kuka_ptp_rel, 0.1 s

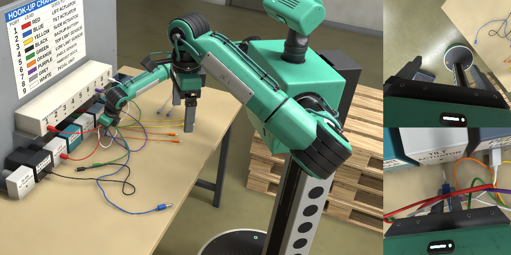R joints 47 54 -63 88 48 -72 71, 641 -432 841, 27 -19 -94, -58 -82 -1, 15. L joints 131 52 -94 95 119 -115 49, 505 318 1404, 0 0 -100, 0 -100 0, 110. Torso joints 717. Base. Camera 753 1182 1968, -25 -79 -56, -96 25 8

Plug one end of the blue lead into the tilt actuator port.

R: PTP_REL {A1 0.10, A2 -0.11, A3 0.08, A4 -0.52, A5 0.13, A6 0.15, A7 -0.41}
R: GRIP(0.0)
